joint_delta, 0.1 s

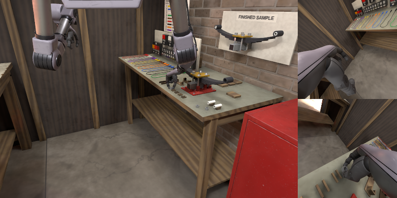R joints 9 14 73 47 -62 -64, 471 -297 875, 0 0 -100, 65 76 0, 4, tips 14 32 125, 21 58 126, 5 43 72, -11 40 64, -27 38 58. L joints 1 10 129 8 -92 6, 441 299 1143, 0 0 -100, -100 1 0, 38, tips 15 -10 115, 24 -82 117, 5 -43 74, -11 -40 66, -27 -38 59. Torso joints 758. Base. Camera -770 -140 1353, 91 -1 -41, -1 -100 -1

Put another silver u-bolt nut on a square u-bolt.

R500500500500500500496t502515495i499487494m500500497r500500497l500500499 L500500500500500500499t500500500i500500500m500500500r500500500l500500500 B500500500
